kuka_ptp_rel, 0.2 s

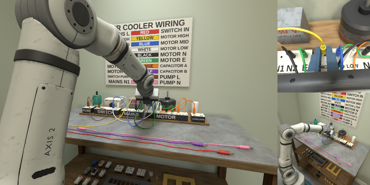R joints 13 9 104 31 20 -38, 677 -99 85, 77 1 -64, 1 -100 0, 10. Torso joints 200. Camera -55 -208 248, 97 22 -14, 22 -97 0

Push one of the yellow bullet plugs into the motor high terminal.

PTP_REL {A1 0.03, A2 0.28, A3 0.50, A4 1.20, A5 -0.65, A6 -1.29}
GRIP(0.1)
